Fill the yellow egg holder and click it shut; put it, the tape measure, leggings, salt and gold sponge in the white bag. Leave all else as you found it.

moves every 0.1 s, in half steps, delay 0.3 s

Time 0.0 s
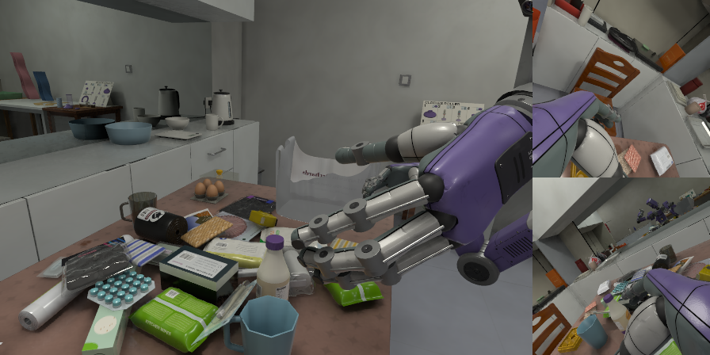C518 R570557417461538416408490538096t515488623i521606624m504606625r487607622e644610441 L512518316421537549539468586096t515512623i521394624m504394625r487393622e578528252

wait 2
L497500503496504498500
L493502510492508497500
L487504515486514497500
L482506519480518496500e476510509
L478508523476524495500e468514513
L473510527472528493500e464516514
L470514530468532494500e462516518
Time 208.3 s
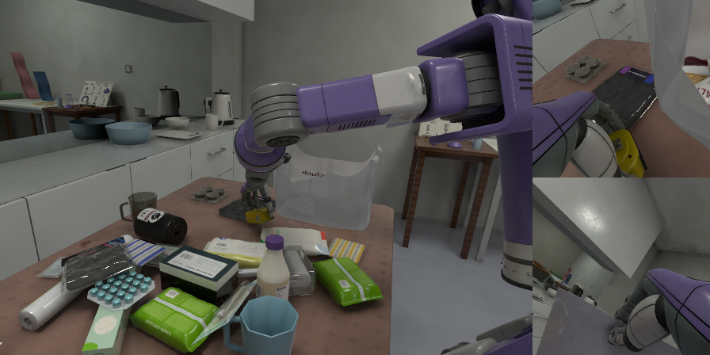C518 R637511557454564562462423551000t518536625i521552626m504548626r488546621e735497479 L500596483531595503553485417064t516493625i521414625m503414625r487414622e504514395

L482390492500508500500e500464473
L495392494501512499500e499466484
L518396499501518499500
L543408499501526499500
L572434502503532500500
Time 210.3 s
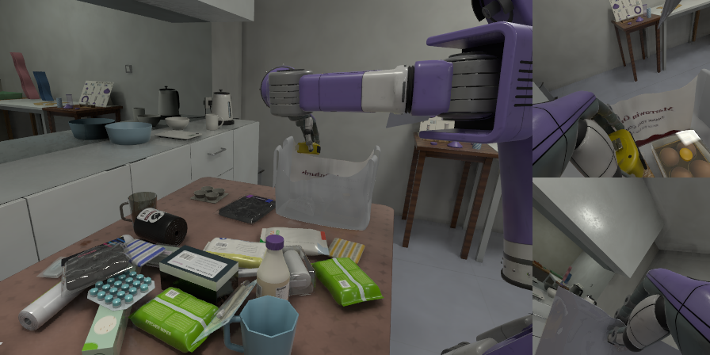C518 R638511558455564562462423552000t518536625i521553626m504548625r488546621e735497479 L541553520526595481460493409064t516493625i521414625m503414625r487414622e514506434

hold
hold
hold
hold
hold
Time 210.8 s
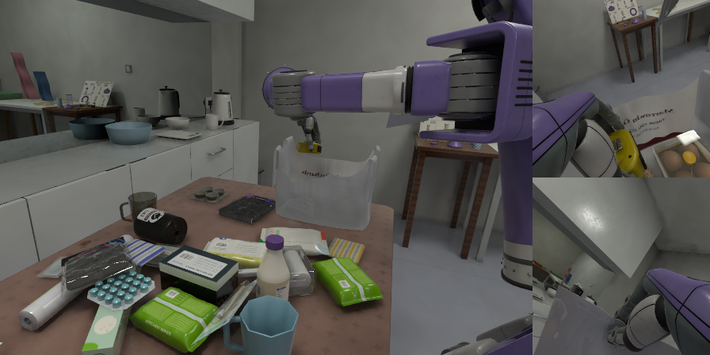C518 R638511558454564562462423551000t518536625i521553626m504547625r488546621e735497479 L541553520526595482460493409064t516493625i521414625m503414625r487414622e514506434

hold
hold
L497530500498486507500e496498493
L496562501495474513500e496504490
L494584500495468515500e496512490
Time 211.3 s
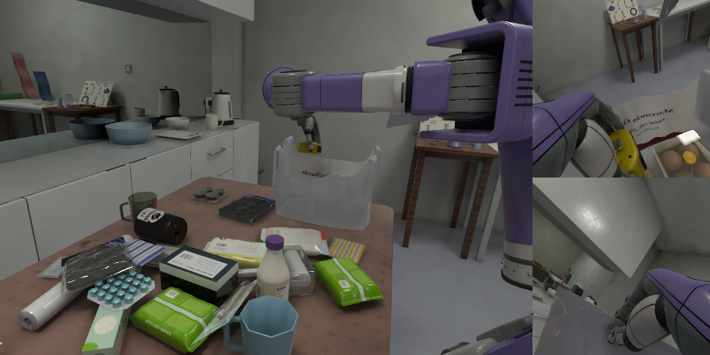C518 R638511557454564562462423551000t518537625i521553626m504547625r488546621e735497479 L541553520526595482460494409064t516493625i521414625m503414625r487414622e514506434

L494588503497470514500e500520497
L496590501498480510500e504526502
L499586501500488506500e508532506
L499584499500494503500e511536506
L501576499e514536509
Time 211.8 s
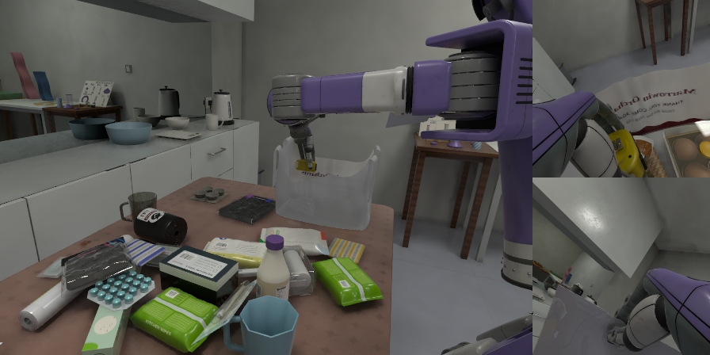C518 R637511557454564562462423551000t518537625i521553626m504547625r488546621e735497479 L539573521519597483483487402064t516493625i521414625m503414625r487414622e514510433

L500562500
L500548500t500477497i500513499m501507499r500503500
L499528499t500492500i500504500m500503500r500501500
Lt500501500i500499500m500499500r500499500
Lt500502500i499497500m500498500r500498500
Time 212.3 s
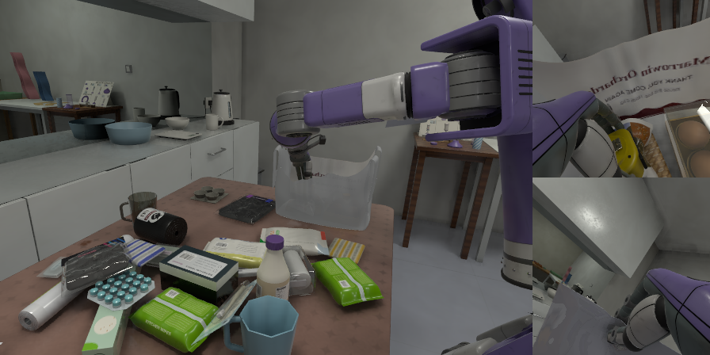C518 R638511557454564562462423551000t518537625i521553626m504547625r488546621e735497479 L539591521519597484485487402064t516493625i521415625m504414625r487414622e517519435

Lt500502500i500496500m500497500r500497500
Lt500502500i500496500m500497500r500497500
Lt500505500i500493500m500494500r500493500
Lt499506500i500491500m500493500r500492500
Lt499505500i500492500
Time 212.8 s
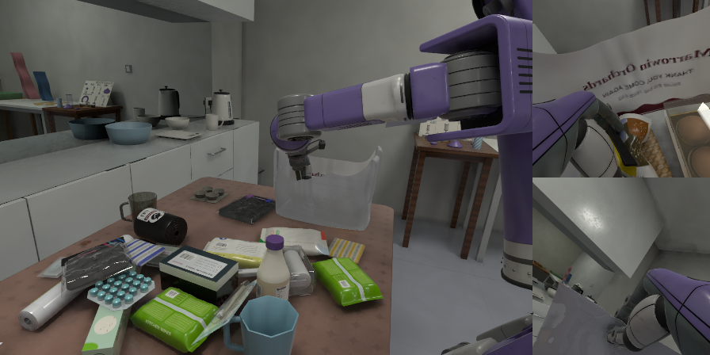C518 R638511557454564562462423551000t518537625i521553626m504547625r488546621e735497479 L539593521519597484485487402070t516496625i521411625m504411625r487412622e517520435

Li500497500
Li500501500
hold
hold
Li500501500
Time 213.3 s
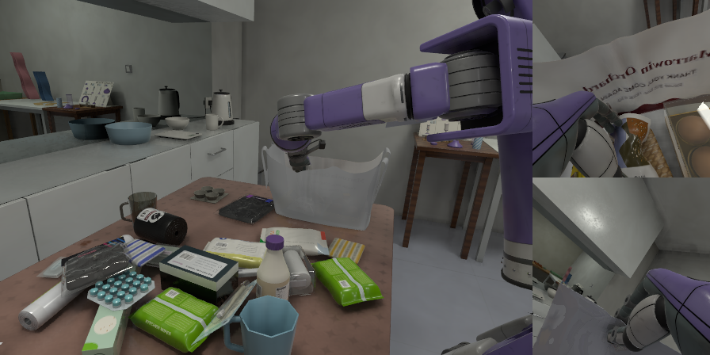C518 R638511557454564562462423551000t518537625i521553626m504547625r488546621e735497479 L539593521519597484485486402084t515502625i521402625m503404625r487404622e517520435

hold
hold
hold
hold
hold
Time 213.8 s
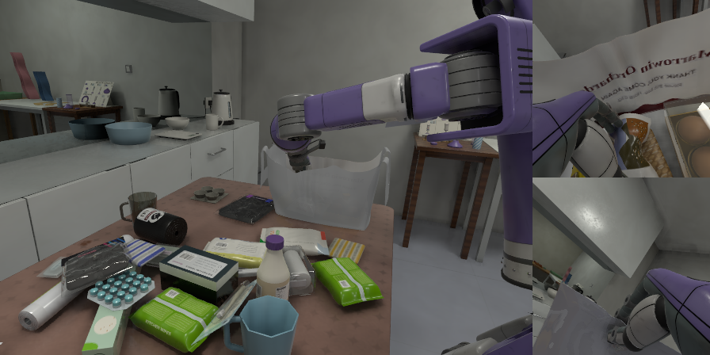C518 R638511557454564562462423551000t518537625i521553626m505547625r488546621e735497479 L539593521519597484485487402083t515502625i521404625m503404625r487404622e517520435

L500472500
L499440499
L497410494
L493398487503502500500e474446475
L491392484503504500500e476444474
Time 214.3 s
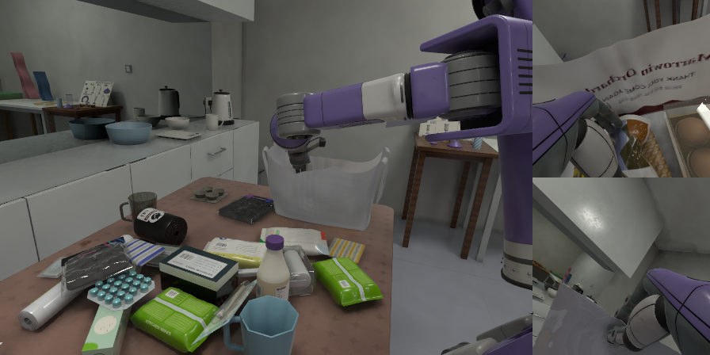C518 R637511557454564562462423551000t518537625i521553626m505547625r488546621e735497479 L539587521519597484485487402083t515502625i521404625m503404625r487404622e516517434

L489392483503504500500e480448475
L491392481501504501500e484452477
L487392477503504500500e484456471
L478400461506506500500e479462451
L467416443507508502500
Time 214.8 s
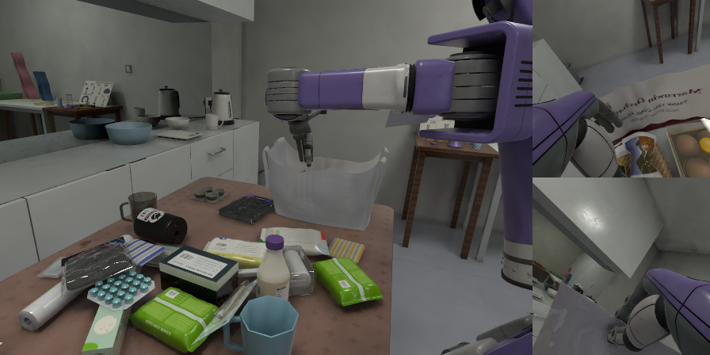C518 R637511557454564562462423551000t518537625i521553626m505547625r488546621e735497479 L537560517517598486483489402083t515502625i521404625m503404625r487404622e510503427

L458436425510512502500
L451460412510512502500
L446480406510514502500
L442488404513514502500
L440482414517518501500
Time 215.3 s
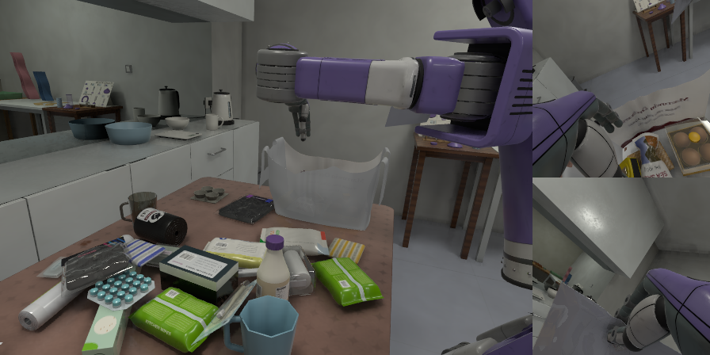C518 R638511557454564562462423551000t518537625i521553626m505547625r488546621e735497479 L528540501515599493476496403083t515502625i521404625m503404625r487404622e504497408

L441470430520522501500
L454456474523526501500
L464444517525526501500e500490508
L475434553527528500500
L483434564524526500500
